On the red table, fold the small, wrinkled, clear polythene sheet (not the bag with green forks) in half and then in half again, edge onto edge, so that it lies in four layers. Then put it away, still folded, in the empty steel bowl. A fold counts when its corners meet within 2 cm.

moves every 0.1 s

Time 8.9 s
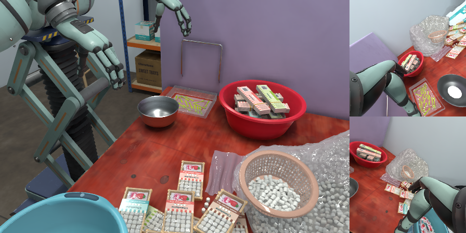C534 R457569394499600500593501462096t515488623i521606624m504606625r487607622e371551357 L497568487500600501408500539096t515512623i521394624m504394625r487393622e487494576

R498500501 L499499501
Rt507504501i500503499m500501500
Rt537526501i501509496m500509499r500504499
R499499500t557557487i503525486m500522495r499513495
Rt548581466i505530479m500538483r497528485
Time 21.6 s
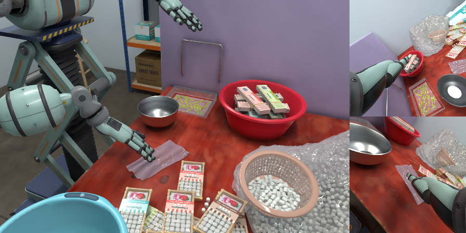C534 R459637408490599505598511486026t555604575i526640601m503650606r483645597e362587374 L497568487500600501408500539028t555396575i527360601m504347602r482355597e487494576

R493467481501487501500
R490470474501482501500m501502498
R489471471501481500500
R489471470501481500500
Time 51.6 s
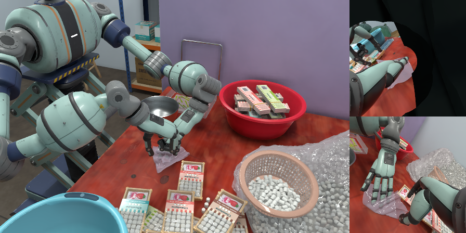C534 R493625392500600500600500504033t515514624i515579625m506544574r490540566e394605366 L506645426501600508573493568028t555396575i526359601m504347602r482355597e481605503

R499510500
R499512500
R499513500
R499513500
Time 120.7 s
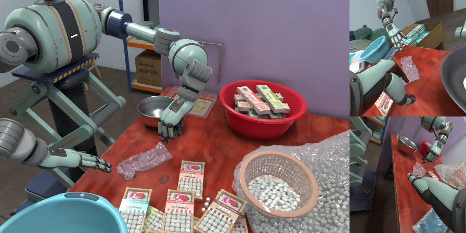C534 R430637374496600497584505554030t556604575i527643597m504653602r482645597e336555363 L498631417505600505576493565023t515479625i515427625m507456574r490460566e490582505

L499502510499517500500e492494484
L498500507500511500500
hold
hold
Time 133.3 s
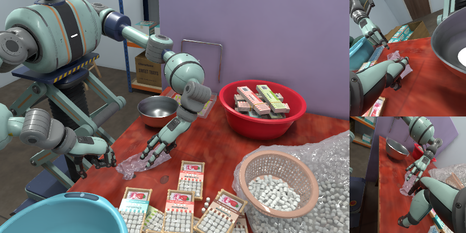C534 R448633384503600502587496549042t515509624i515588626m506544574r490540566e345571359 L498646415512599504587488548000t556397575i527355595m506460564r483354597e483585496

R510497506501500497500t500511500i500490500
R510498506t500510500i500490500
R510499506t500509500i500489500
R511500505t500508500i500489500
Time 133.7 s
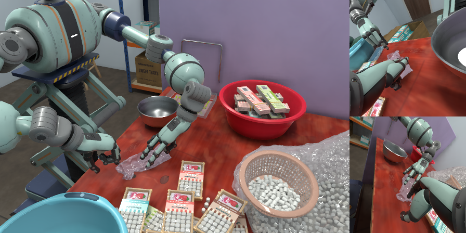C534 R453632387506600503587493549023t515522624i515575626m506544574r490540566e348577358 L498646415512599504587488548000t556397575i527355595m506460564r483354597e483585496

R511501506t500508500i500489500
R510501506t500502499i500495499
R508502505t501515496i502484495m500500498r500500498
R506503504t500501500i500497500m500499500r500500499
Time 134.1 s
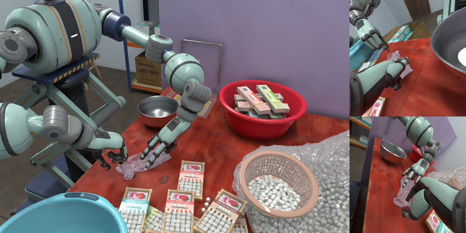C534 R458633389506600503587493549008t515531623i516563624m506544574r490540566e353583358 L498646415512599504587488548000t556397575i527355595m506460564r483354597e483585496

R504504503t500502500i500498500m500499500
R502505502t501513496i502487496m500500498r500500498
R500506501t500497501i499502501m500501500r500500501
R499505501t501506498i501494498m500500499r500500499
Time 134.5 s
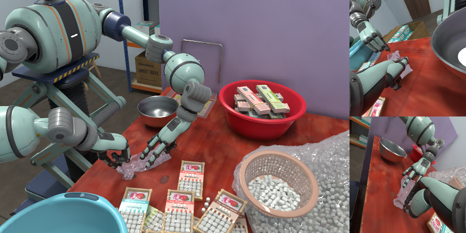C534 R459635390506600503587493549000t516539621i517553622m506543572r490540564e355586358 L498646415512599504587488548000t556397575i527355595m506460564r483354597e483585496

R499502500t499491503i498510503m500500502r500500502
hold
hold
hold
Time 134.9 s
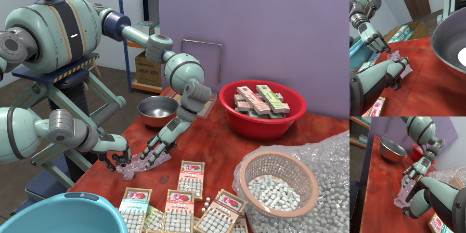C534 R460636390506600503587493549007t515531624i515563625m506544574r490540566e355586358 L498646415512599504587488548000t556397575i527355595m506460564r483354597e483585496

R499504500
R499508500
R499510500
R498510500
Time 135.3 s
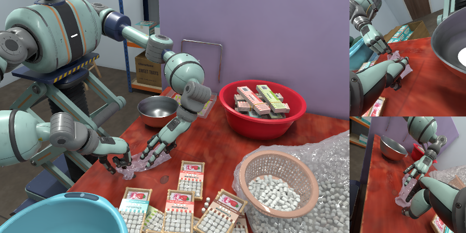C534 R460639390506600503587493549008t515530625i515563626m506544574r490540566e355587358 L498646415512599504587488548000t556397575i527355595m506460564r483354597e483585496

R499508500
R499505500
R498503500
L498501503
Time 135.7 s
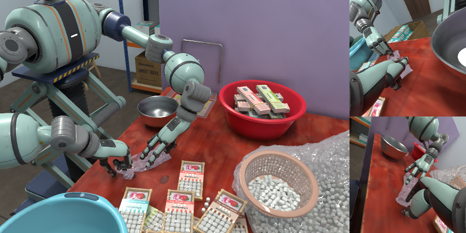C534 R460641390506600503587493549008t515530624i515563626m506544574r490540566e355588358 L498646415512599504587488548000t556397575i527355595m506460564r482354597e483585496

hold
R499503500
hold
R499503500499501503500
R500502501497501506500
R500502501496501508500t500499500
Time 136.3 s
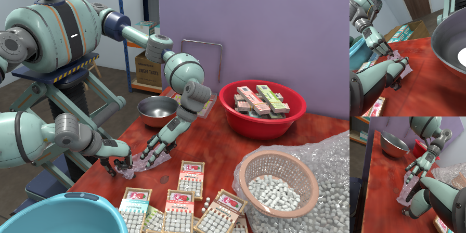C534 R460641390500600500588500548008t515531624i515563625m506544574r490540566e358589358 L498646415512599504587488548000t556397575i527355595m506460564r483354597e483585496

R500501501496501508500
hold
R498502500499500502500
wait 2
R499502500t500502500i500498500
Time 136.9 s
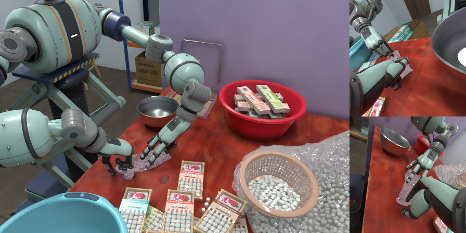C534 R460641390494600497588506548008t515530624i515563625m506544574r490540566e362592358 L498646415512599504587488548000t556397575i527355595m506460564r482354596e483585496

R500502501t500505500i500495500
R501502501t500505500
R501502501t500505500i501495500
R500502501t500505500i501494500
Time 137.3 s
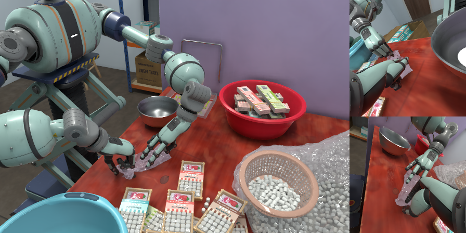C534 R461641391494600498588506548001t515535624i516558626m506544574r490540566e363593358 L498646415512599504587488548000t556397575i527355595m506460564r483354596e483585496

R500502501t500504500i501495500
Rt500505500i501494500
Rt500505500i501494499
Rt500505500i501494499
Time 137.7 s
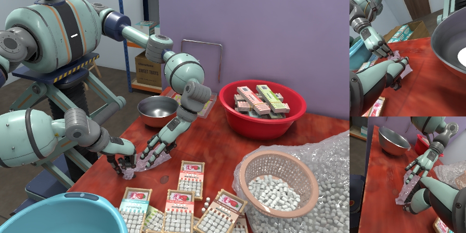C534 R461641391494600497588506548000t515540625i516554626m506544574r490540566e363593358 L498646415512599504587488548000t556397575i527355595m506460564r483354596e483585496

Rt500507499i501493498
Rt500507499
Rt501505498
Rt501510496i502489496m500500498r500500498
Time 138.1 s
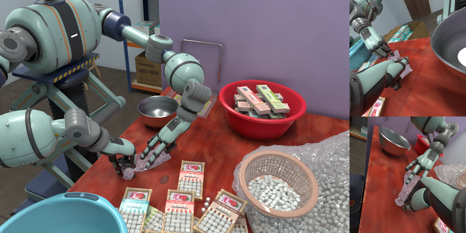C534 R461641391494600497588506548000t515540626i516553626m506544574r490540566e363593358 L498646415512599504587488548000t556397575i527355595m506460564r483354596e483585496

Rt501513495i502486495m500500497r500500497
Rm500500497r500500497
Rt501516495m500500497r500500497
Rm500500497r500500497
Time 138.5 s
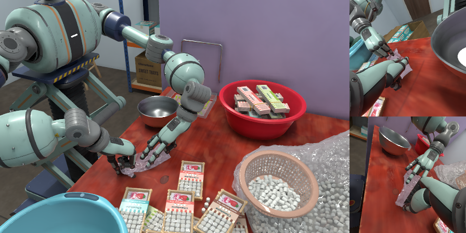C534 R461641391494600497588507548000t515539625i517551625m506544571r490540563e363593358 L498646415512599504587488548000t556397575i527355595m506460564r483354596e483585496

Ri502488495m500500497r500500497
Rm500500497r500500497
Rm500500497r500501497
Ri502487495m500500497r500501497
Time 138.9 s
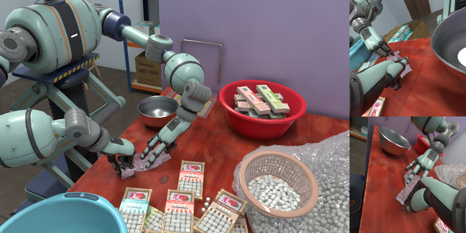C534 R461641391494600497588507548000t515540626i517551626m506544567r490540559e363593358 L498646415512599504587488548000t556397575i527355595m506460564r483354596e483585496

Rm500500497
Rr500501498
Rm500501498
Rr500502499
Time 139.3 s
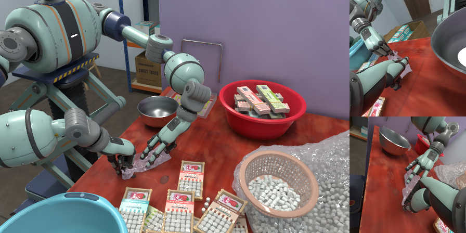C534 R461641391494600497588507548000t515540625i516552626m506544564r490542556e363593358 L498646415512599504587488548000t556397575i527355595m506460564r483354596e483585496

hold
hold
hold
hold
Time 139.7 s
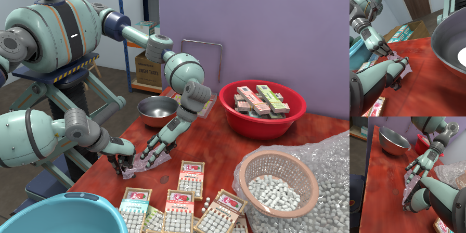C534 R461641391494600497588506548000t515540626i516552626m506545563r490544555e363593358 L498646415512599504587488548000t556397575i527355595m506460564r483354596e483585496

hold
hold
hold
hold
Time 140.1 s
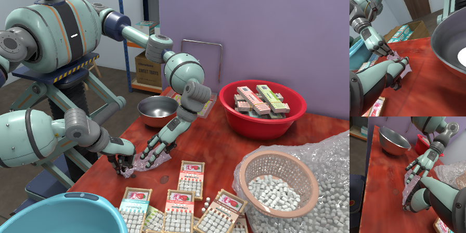C534 R461641391494600497588506548000t515540626i516552626m506545563r490544555e363593358 L498646415512599504587488548000t556397575i527355595m506460564r483354596e483585496

hold
hold
hold
hold
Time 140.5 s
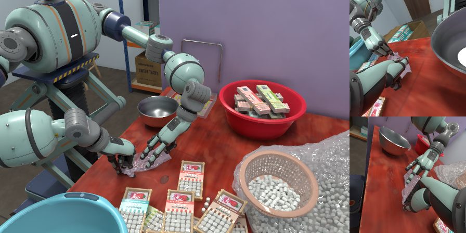C534 R461641391494600497588506548000t515540625i516552626m506545563r490544555e363593358 L498646415512599504587488548000t556397575i527355595m506460564r483354596e483585496

hold
hold
hold
hold
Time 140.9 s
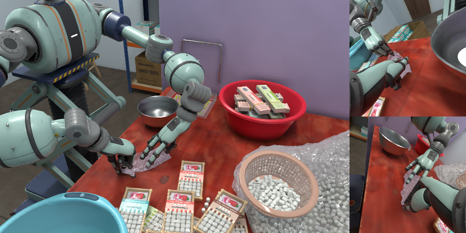C534 R461641391494600497588506548000t515540625i516552626m506545563r490544555e363593358 L498646415512599504587488548000t556397575i527355595m506460564r483354596e483585496

hold
hold
hold
hold
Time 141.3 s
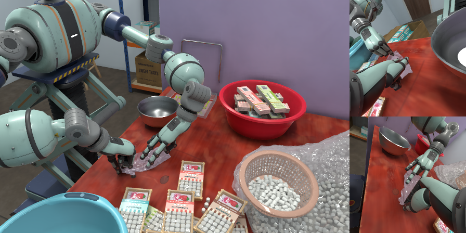C534 R461641391494600497588506548000t515540625i516552626m506545563r490544555e363593358 L498646415512599504587488548000t556397575i527355595m506460564r483354596e483585496

hold
hold
hold
hold
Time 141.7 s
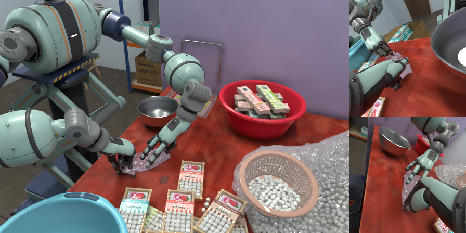C534 R461641391494600497588506548000t515540625i516552626m506545563r490544555e363593358 L498646415512599504587488548000t556397575i527355595m506460564r483354596e483585496

hold
hold
hold
hold
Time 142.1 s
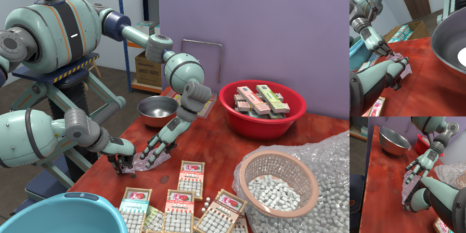C534 R461641391494600497588506548000t515540625i516552626m506545563r490544555e363593358 L498646415512599504587488548000t556397575i527355595m506460564r483354596e483585496

hold
hold
hold
hold
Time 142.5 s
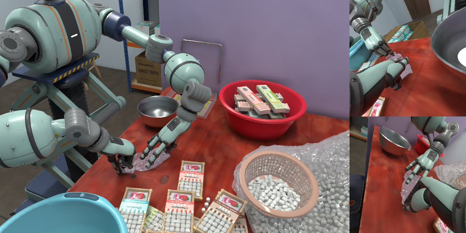C534 R461641391494600497588506548000t515540625i516552626m506545563r490544555e363593358 L498646415512599504587488548000t556397575i527355595m506460564r483354596e483585496

hold
hold
hold
hold
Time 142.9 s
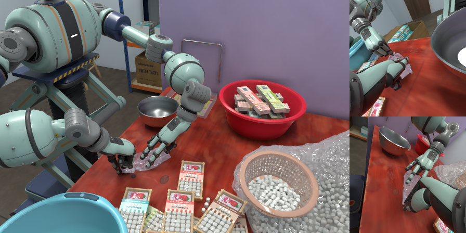C534 R461641391494600497588506548000t514540625i516552626m506545563r490544555e363593358 L498646415512599504587488548000t556397575i527355595m506460564r483354596e483585496

hold
hold
hold
hold
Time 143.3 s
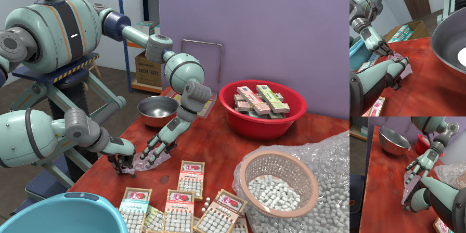C534 R461641391494600497588506548000t514540625i516552626m506545563r490544555e363593358 L498646415512599504587488548000t556397575i527355595m506460564r483354596e483585496

hold
hold
hold
hold
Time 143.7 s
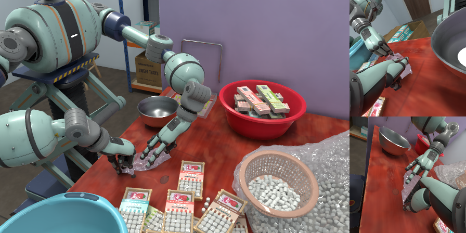C534 R461641391494600497588506548000t514540625i516552626m506545563r490544555e363593358 L498646415512599504587488548000t556397575i527355595m506460564r483354596e483585496

hold
hold
hold
hold
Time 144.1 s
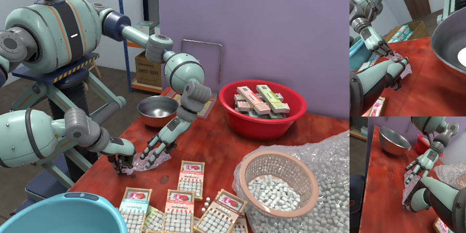C534 R461641391494600497588506548000t514540625i516552626m506545563r490544555e363593358 L498646415512599504587488548000t556397575i527355595m506460564r483354596e483585496

hold
hold
hold
hold
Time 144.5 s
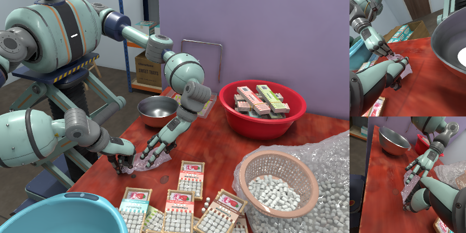C534 R461641391494600497588506548000t515540625i516552626m506545563r490544555e363593358 L498646415512599504587488548000t556397575i527355595m506460564r483354596e483585496

hold
hold
hold
hold
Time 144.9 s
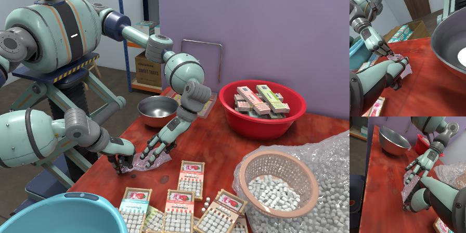C534 R461641391494600497588506548000t515540625i516552626m506545563r490544555e363593358 L498646415512599504587488548000t556397575i527355595m506460564r483354596e483585496

hold
hold
hold
hold
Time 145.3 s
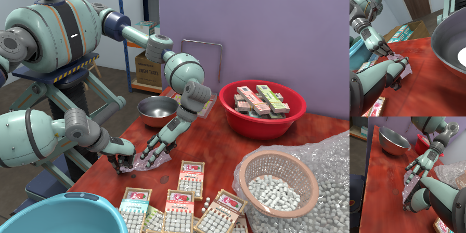C534 R461641391494600497588506548000t514540625i516552626m506545563r490544555e363593358 L498646415512599504587488548000t556397575i527355595m506460564r483354596e483585496

hold
hold
hold
hold
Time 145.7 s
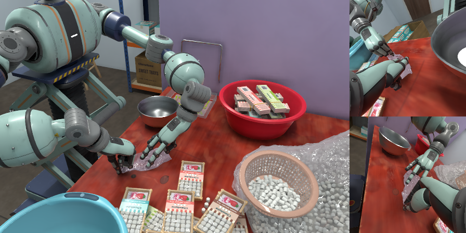C534 R461641391494600497588506548000t514540625i516552626m506545563r490544555e363593358 L498646415512599504587488548000t556397575i527355595m506460564r483354596e483585496

hold
hold
hold
hold
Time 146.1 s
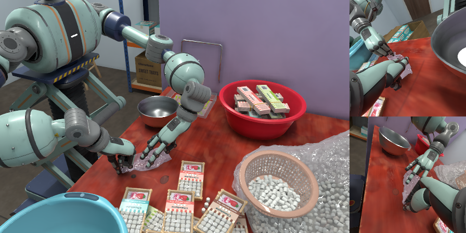C534 R461641391494600497588506548000t514540625i516552626m506545563r490544555e363593358 L498646415512599504587488548000t556397575i527355595m506460564r483354596e483585496

hold
hold
hold
hold
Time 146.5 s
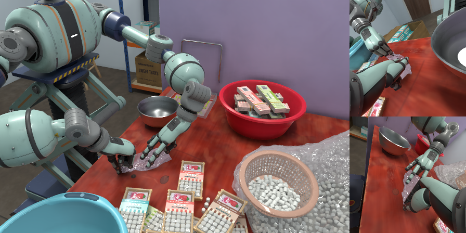C534 R461641391494600497588506548000t515540625i516552626m506545563r490544555e363593358 L498646415512599504587488548000t556397575i527355595m506460564r483354596e483585496

hold
hold
hold
hold
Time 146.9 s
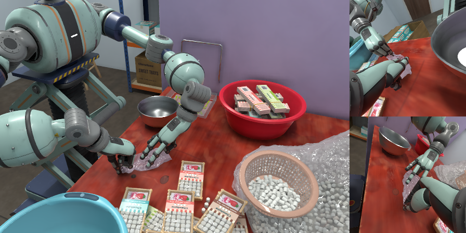C534 R461641391494600497588506548000t515540625i516552626m506545563r490544555e363593358 L498646415512599504587488548000t556397575i527355595m506460564r483354596e483585496

hold
hold
hold
hold
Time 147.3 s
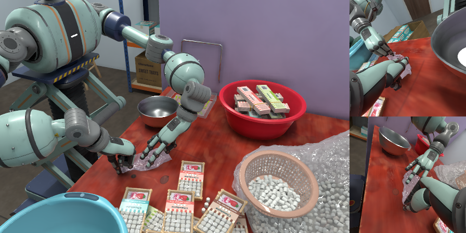C534 R461641391494600497588506548000t515540625i516552626m506545563r490544555e363593358 L498646415512599504587488548000t556397575i527355595m506460564r483354596e483585496

hold
hold
hold
hold
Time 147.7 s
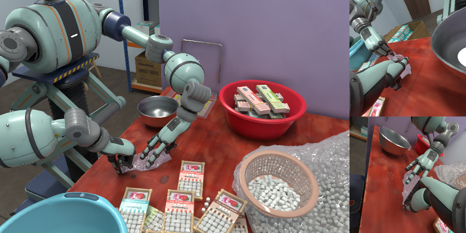C534 R461641391494600497588506548000t515540625i516552626m506545563r490544555e363593358 L498646415512599504587488548000t556397575i527355595m506460564r483354596e483585496

hold
hold
hold
hold
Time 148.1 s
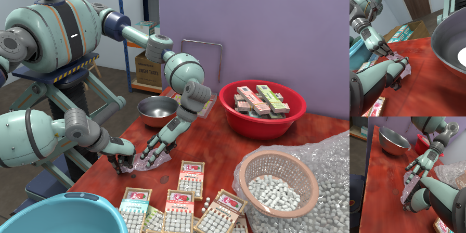C534 R461641391494600497588506548000t515540625i516552626m506545563r490544555e363593358 L498646415512599504587488548000t556397575i527355595m506460564r483354596e483585496

hold
hold
hold
hold
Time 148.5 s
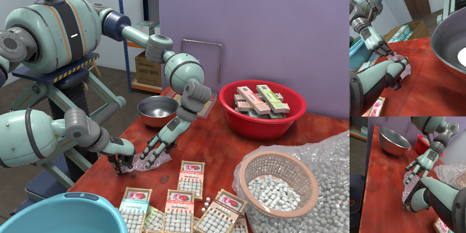C534 R461641391494600497588506548000t515540625i516552626m506545563r490544555e363593358 L498646415512599504587488548000t556397575i527355595m506460564r483354596e483585496

hold
hold
hold
hold
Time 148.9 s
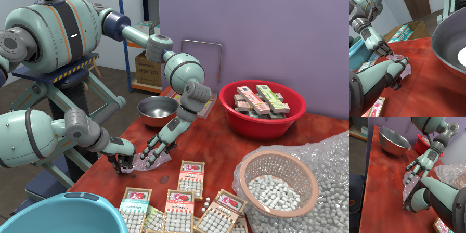C534 R461641391494600497588506548000t515540625i516552626m506545563r490544555e363593358 L498646415512599504587488548000t556397575i527355595m506460564r483354596e483585496

hold
hold
hold
hold
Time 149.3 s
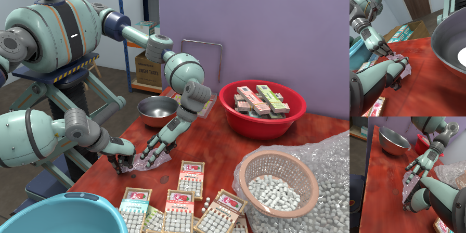C534 R461641391494600497588506548000t515540625i516552626m506545563r490544555e363593358 L498646415512599504587488548000t556397575i527355595m506460564r483354596e483585496

hold
R499498501
R500495502
R502491502
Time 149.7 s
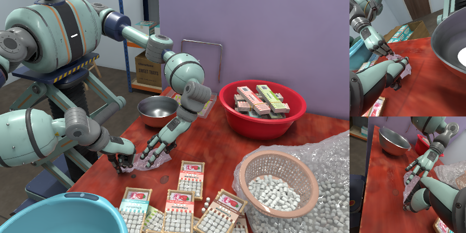C534 R461640392494600497588507548000t514541625i516552626m506545563r490544555e364593358 L498646415512599504587488548000t556397575i527355595m506460564r483354596e483585496

R503488502
R504486503
R505485503
R505486504
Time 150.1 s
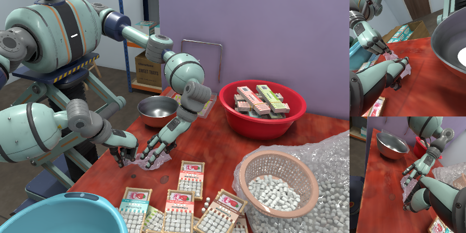C534 R464635393494600497588507548000t514541625i516552626m506545563r490544555e367593358 L498646415512599504587488548000t556397575i527355595m506460564r483354596e483585496

R506487504
R507488505501500499500
R507488505501500497500
R508489505501500496500
